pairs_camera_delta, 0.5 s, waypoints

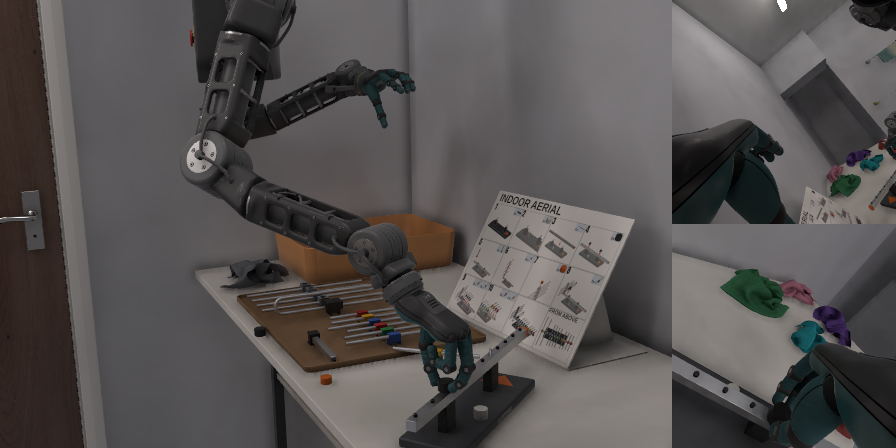R 165 233 1249, 5 98 19, 80 8 -60, 18, tips 14 30 124, 24 62 126, 6 63 126, -10 40 65. L 134 -277 1957, 37 80 -46, -31 58 75, 96, tips 15 12 123, 21 -106 124, 4 -106 125, -13 -107 122. Base. Camera 579, -4 -98 -20

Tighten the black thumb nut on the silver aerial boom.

R: position x=+2 y=+0 z=-2 rotation rx=+1.6 ry=+53.2 rz=+10.5 grip=-16 thumb thumb_x=+4 thumb_y=+16 thumb_z=-5 index index_x=-1 index_y=-8 index_z=-3 middle middle_x=+0 middle_y=-7 middle_z=-4 ring ring_x=+0 ring_y=+0 ring_z=-6 | L: position x=+0 y=+0 z=+0 | base forward=+0 left=+0 turn_left=+0.0
